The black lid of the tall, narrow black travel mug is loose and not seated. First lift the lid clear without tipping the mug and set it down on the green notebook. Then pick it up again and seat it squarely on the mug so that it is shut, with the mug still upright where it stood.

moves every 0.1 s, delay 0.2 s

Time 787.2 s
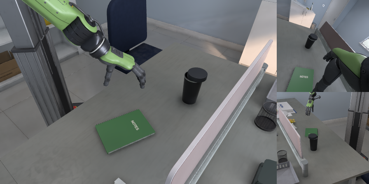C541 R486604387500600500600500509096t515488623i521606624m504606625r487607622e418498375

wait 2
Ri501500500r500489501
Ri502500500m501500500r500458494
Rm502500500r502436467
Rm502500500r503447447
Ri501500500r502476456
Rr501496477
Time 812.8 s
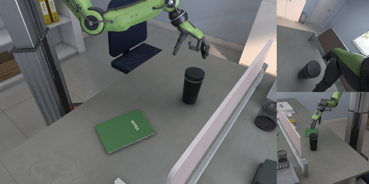C541 R551606436495599485599502486096t515488623i524606624m506606625r490540566e457573442

done
